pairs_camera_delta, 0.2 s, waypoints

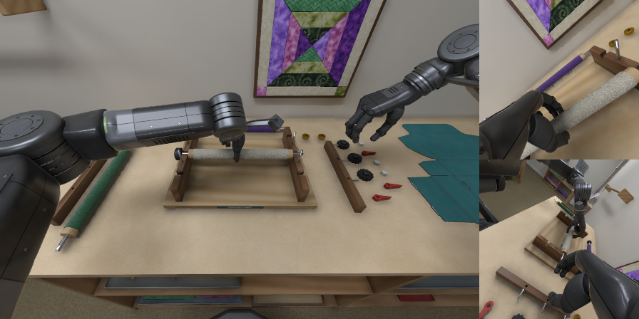R 331 -60 479, 0 71 70, -100 0 1, 36, tips 15 21 124, 24 72 125, 6 73 125, -10 40 66, -21 39 59. L -8 -20 565, 0 71 71, 0 71 -71, 30, tips 15 -24 124, 24 -69 125, 6 -69 125, -10 -40 66, -21 -39 60. Base. Head 0 36. Camera 462, 0 -71 -70

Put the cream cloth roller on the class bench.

R: position x=+0 y=+0 z=+0 rotation rx=+0.0 ry=+0.0 rz=+0.0 thumb thumb_x=+0 thumb_y=+0 thumb_z=+0 index index_x=+0 index_y=+0 index_z=+0 middle middle_x=+0 middle_y=+0 middle_z=+0 ring ring_x=+0 ring_y=+0 ring_z=-1 little little_x=+0 little_y=+0 little_z=+0 | L: position x=+0 y=+1 z=+0 rotation rx=-0.1 ry=+0.0 rz=+0.0 grip=-18 thumb thumb_x=+3 thumb_y=-30 thumb_z=-11 index index_x=-2 index_y=+13 index_z=-4 middle middle_x=-1 middle_y=+13 middle_z=-5 ring ring_x=+0 ring_y=+0 ring_z=-3 little little_x=+1 little_y=+0 little_z=-2 | base forward=+0 left=+0 turn_left=+0.0
